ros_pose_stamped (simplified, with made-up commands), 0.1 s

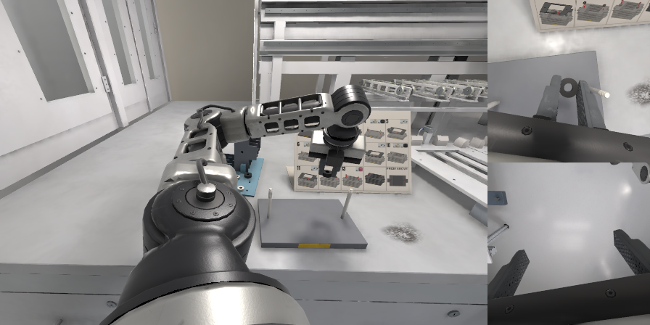R 160 -554 1023, 0 0 -100, 0 100 0, 110. L 386 483 993, 24 36 -90, 83 -55 0, 21. Base. Head 77 28. Camera 61 89 1260, 20 86 -47, 97 -23 0
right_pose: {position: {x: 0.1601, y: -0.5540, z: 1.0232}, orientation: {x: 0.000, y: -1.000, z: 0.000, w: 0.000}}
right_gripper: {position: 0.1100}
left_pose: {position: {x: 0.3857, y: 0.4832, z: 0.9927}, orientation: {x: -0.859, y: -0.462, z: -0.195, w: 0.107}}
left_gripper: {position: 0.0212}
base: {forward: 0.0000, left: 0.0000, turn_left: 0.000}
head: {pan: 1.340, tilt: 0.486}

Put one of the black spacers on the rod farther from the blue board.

left_pose: {position: {x: 0.4155, y: 0.4455, z: 0.9894}, orientation: {x: -0.871, y: -0.438, z: -0.200, w: 0.100}}
left_gripper: {position: 0.0001}
base: {forward: -0.0001, left: 0.0000, turn_left: 0.000}
head: {pan: 1.338, tilt: 0.486}
